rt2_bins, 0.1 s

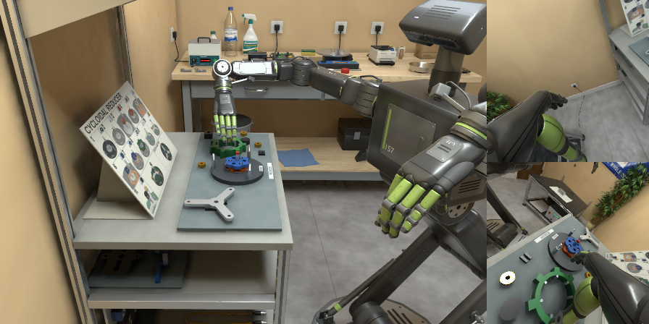R 404 -494 87, -1 1 -100, 21 98 0, 96, tips 16 -15 120, 21 114 118, 4 118 116, -13 124 111, -29 119 90. L 350 305 261, -1 0 -100, -100 -1 1, 96, tips 15 12 123, 21 -106 124, 4 -106 125, -13 -107 122, -28 -104 102. Base. Camera 781 691 618, -30 -83 -46, -94 34 1

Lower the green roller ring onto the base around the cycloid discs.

0 128 125 125 127 128 131 0 128 128 128 128 128 128 128 128 128 128 128 128 128 128 128 128 128 128 128 128 128 0 128 128 128 128 128 128 128 128 128 128 128 128 128 128 128 128 128 128
